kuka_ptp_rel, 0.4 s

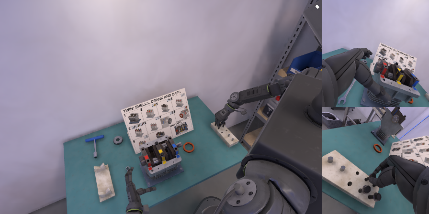R joints 7 60 -48 68 123 -42 -106, 339 -389 77, 0 0 -100, 40 92 0, 2, tips 13 30 104, 13 52 105, 5 38 53, -8 35 48, -18 34 43. L joints 37 63 -97 89 56 42 67, 417 204 227, 13 -92 -36, -98 -7 -20, 81, tips 12 25 95, 18 -104 95, 3 -104 96, -10 -104 93, -24 -101 75. Torso joints 936. Base. Camera 138 363 976, 48 -50 -72, -75 -66 -4

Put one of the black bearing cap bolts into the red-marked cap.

R: PTP_REL {A1 -1.08, A2 4.53, A3 0.38, A4 6.57, A5 -0.25, A6 1.36, A7 3.92}
R: GRIP(0.0)
